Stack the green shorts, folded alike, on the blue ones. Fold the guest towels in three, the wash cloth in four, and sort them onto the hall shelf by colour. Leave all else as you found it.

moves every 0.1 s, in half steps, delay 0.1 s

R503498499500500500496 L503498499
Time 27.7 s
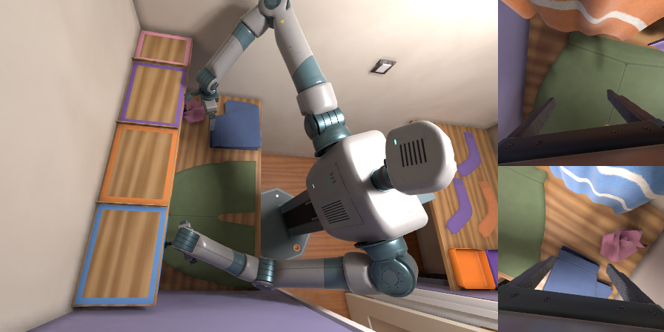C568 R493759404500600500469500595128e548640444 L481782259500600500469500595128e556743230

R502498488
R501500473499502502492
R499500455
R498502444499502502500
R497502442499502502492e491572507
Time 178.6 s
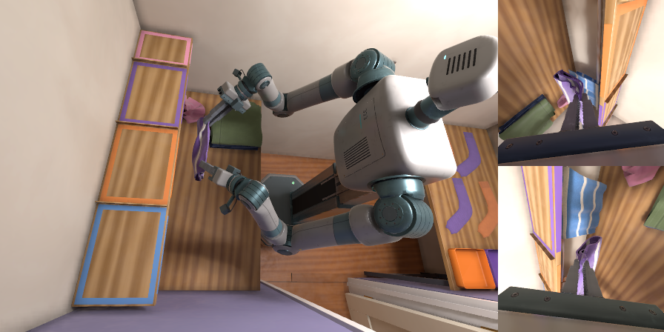C568 R492711368434566463571570499011e583735415 L492711325442560555429430502008e576736260

R476390555500500519500 L475394553500498519500e426456548
R474398555500500519500 L474400556500500519500
R469410557502500518500 L469412557500500517500
R465420558501500515500 L465422558502500513500
R453432560 L452434559
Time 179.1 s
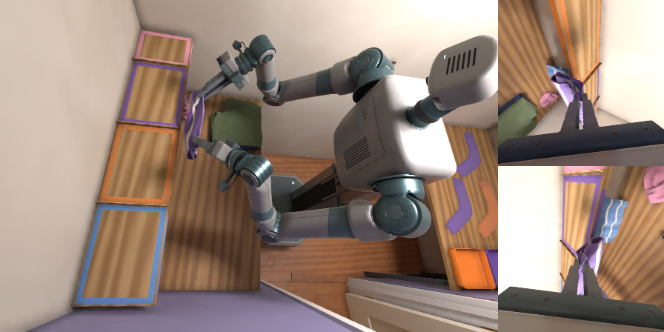C568 R485686382426556463560580499011e570725423 L484687340433551555440420502008e560726271

R442440562 L440440562
R427446563500500500500 L426448565500500500500
R416450564501502498500 L418452564501500498500e440432549
R413456560 L408460561e445430542
R412464558501502498500 L406468556501500498500e451432538
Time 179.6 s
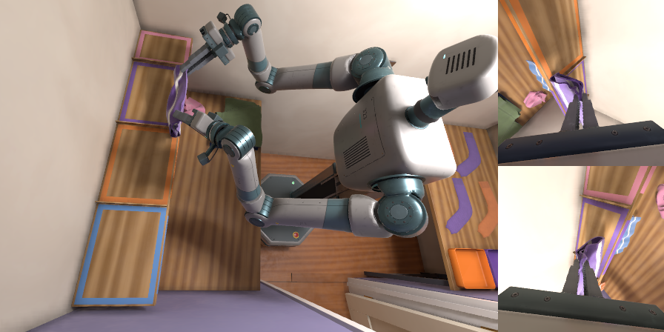C568 R469674397425555463560580499011e559713431 L468674355433550555441420502008e547713284

R410478551499500496500 L406480550501500496500e455434537
R409492546501502492500 L408492544501500492500e458434534
R406504543500502487500 L408502539502500488500e460428535
R405512541501502485500 L404508536502498484500e460420535
R403516536500502483500 L403514534502498484500
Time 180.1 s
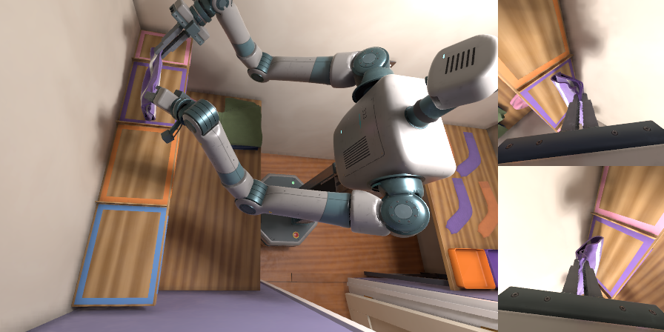C568 R447671409429560463565576499011e549699434 L446672366437555555435424502008e536698293

R405520530502502484500 L403518527500498483500
R417516524501502485500 L418520522501500485500
R436514518502502488500 L437516512502500488500
R465508509 L466510505
L487502500501498498500
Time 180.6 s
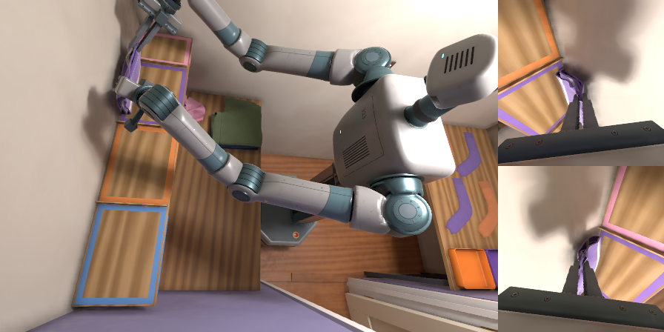C568 R428675416437568463574568499011e538683432 L426676373445562555426433502008e529679299

hold
L504498495
hold
hold
R501500496499500497500
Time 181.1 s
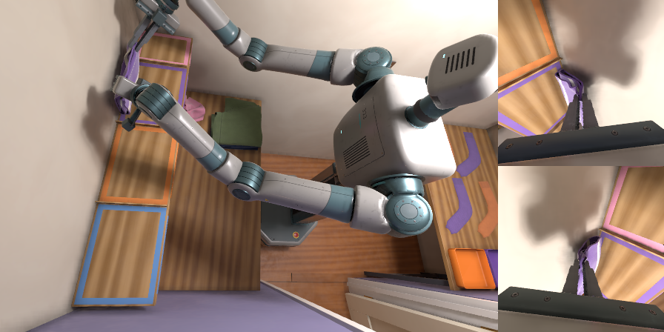C568 R427675416437568463574568499011e537681432 L426676373444562555426433502008e528677300

R503498497 L502498494
L505498491
hold
hold
hold
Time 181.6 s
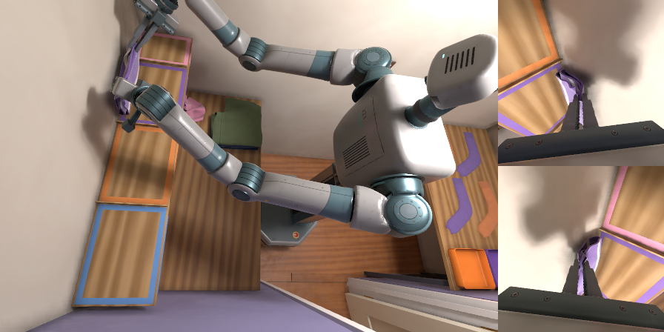C568 R427676416437569463574567498011e537681431 L426677372444562555426433501008e528678300

hold
hold
hold
hold
hold
hold
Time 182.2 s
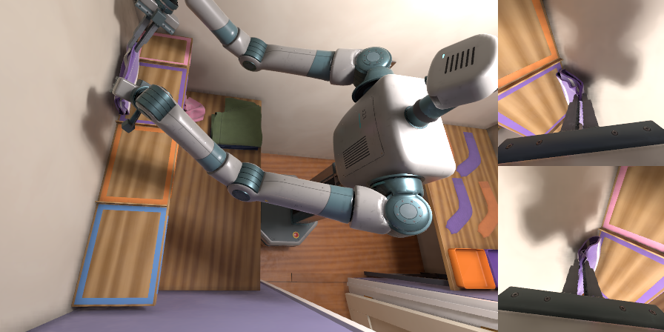C568 R427676416437569463574567498011e537681431 L426677372444562555426433501008e528678300

hold
hold
R508504496501498496500 L508504496499500496500
R512512496 L514512496
R519522494500498494500 L524522498501500492500
R524532493499500491500 L531532496501502490500
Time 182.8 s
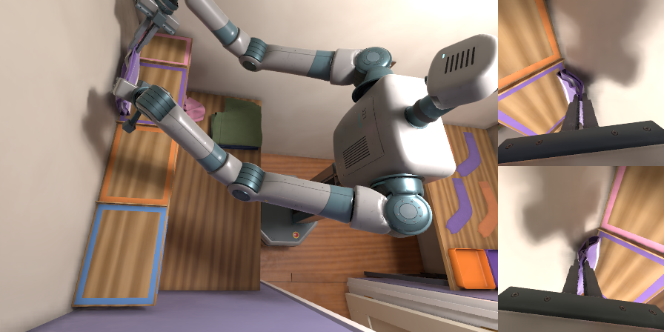C568 R428677416438569463575566499011e537681432 L426678372445563555425434502008e528678300

R529534495500500489500 L535536497501502490500
R531536496500498487500 L536540496500500489500
R533538497500498487500 L535538497500500489500
R535540497498500487500 L535538497500500487500
R537538498500500487500 L533536497500500487500
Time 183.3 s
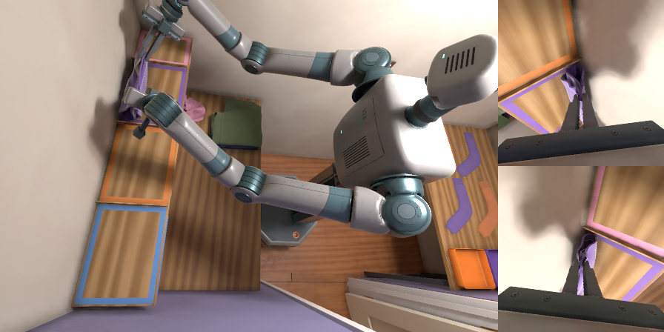C568 R433685415444574462580560499011e540686432 L433686372450567555420440502008e531685300

R539538499500500487500 L534536495500500487500
R537534498500500489500 L536536496500500489500e506518494
R539534497500500489500 L537536496500500489500
R539532497500500489500 L540534495500500489500
R542530496500500489500 L544528496500502489500
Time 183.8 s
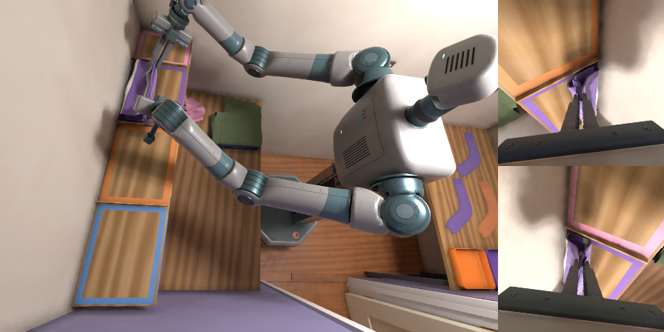C568 R442695415451578462585553499011e544691433 L441696372457572555415448502008e534691299

R542528496500500489500 L546526497499500491500
R542522496501500492500 L546520497499500491500
R537518496500498494500 L539514497
R530512498 L530508498
R520506498499500496500 L520504498
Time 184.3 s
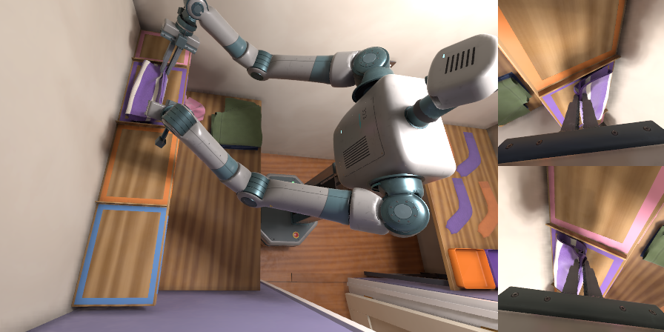C568 R450701415455581462588548499011e548697435 L450701372461574555412452502008e538697299

R511502498 L510500497501500498500
hold
hold
hold
hold
hold
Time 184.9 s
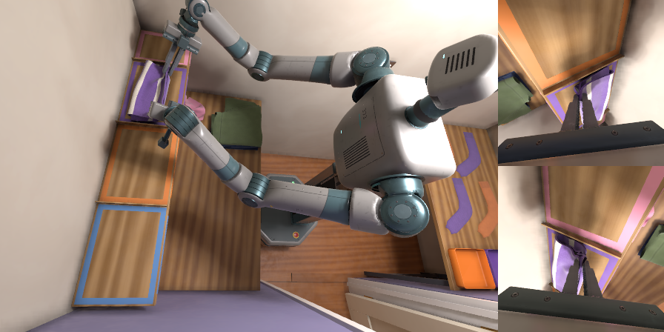C568 R452702415456581462588547498011e549698435 L451702372462574555412453502008e539699299

hold
L504498499
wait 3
R507496498500500500507e502494513 L506496496500500500505
R510496497500500500514e506494519 L508496494500500500510
R514494496500500500506e507494517 L510496495
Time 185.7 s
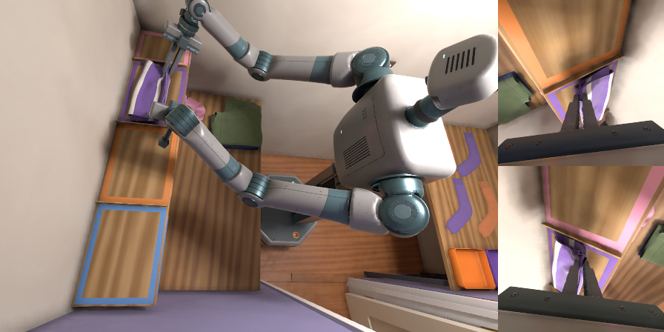C568 R452702415456581462588547498012e549698436 L452702372462574555412453502008e539699299

R514492496 L510496495500500500509
R512492496500500500506 L510496495
R512494496500500500518e504496512 L510496495500502500509
R513494494e506492519 L510496495
R514494496e508492524 L512496496
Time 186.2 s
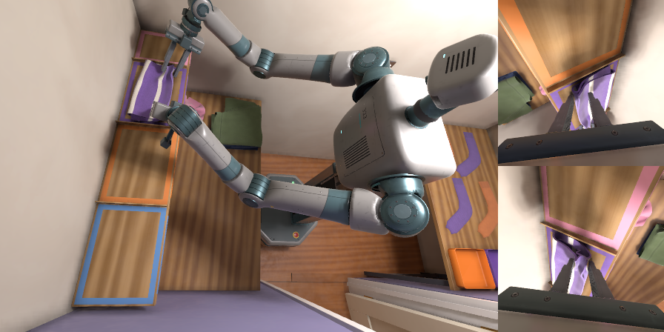C568 R454701415456581462588547498036e551698439 L453701371462574555412453502036e540700299

R516494497501500503500e511496523 L516496497501500503500
R520494498501500504500e515500522 L520494497
R526490499500498506500e522508521 L526492492500500506500
R532488501499498508504 L529488489499500508505
R533488503500500511500 L531486490500500511500
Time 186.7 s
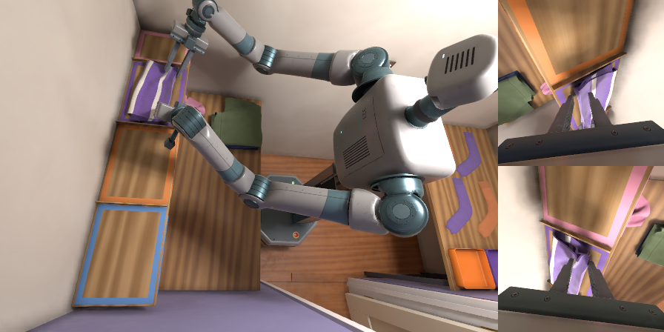C568 R457700415454581462587549499036e555698444 L457700371461573555413451502036e541702298

R533486503500500513500 L531484490502500513497
R530482504499500515500 L529480491501500515500
R527476507500500517500 L527478488500500517500
R525472507500500519500 L526472488500500519500
R525470507500498519500 L526472488500500519500
